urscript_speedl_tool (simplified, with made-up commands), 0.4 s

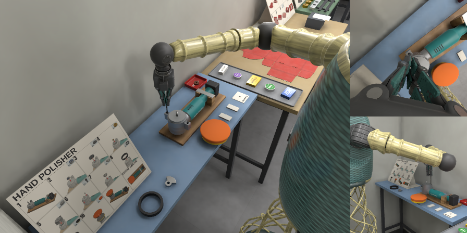R -69 735 844, 0 100 6, 100 0 0, 4. Base. Camera 929, -3 71 71, 100 4 0

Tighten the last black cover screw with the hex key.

speedl(in_tool([0.000, 0.000, 0.000, 0.01, -0.01, 0.00]), a=5)
rq_move(207)
set_base([0.000, 0.000, 0.000])
